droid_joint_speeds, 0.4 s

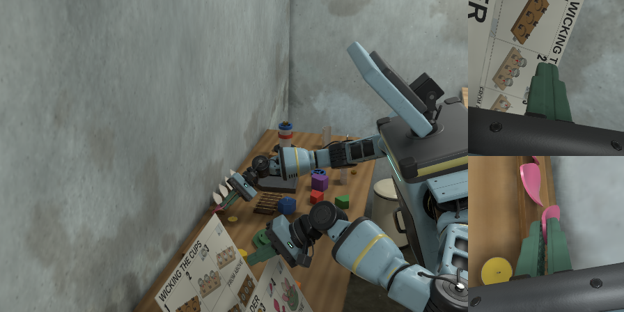R joints 59 48 -40 61 -69 43 -124, 652 -391 87, 66 55 -51, 67 -12 74, 5. L joints 92 75 -63 127 -128 64 -37, 531 333 341, 82 -8 -57, 57 -4 82, 0. Torso joints 472. Base. Camera 505 1443 1096, 5 -91 -40, -100 -5 -2

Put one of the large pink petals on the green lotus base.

[0.08, 0.16, -0.12, 0.23, 0.02, -0.03, 0.20, 1.00, 0.01, 0.00, 0.00, 0.00, 0.00, 0.00, 0.00, 1.00, -0.001, 0.000, 0.000, 0.000]
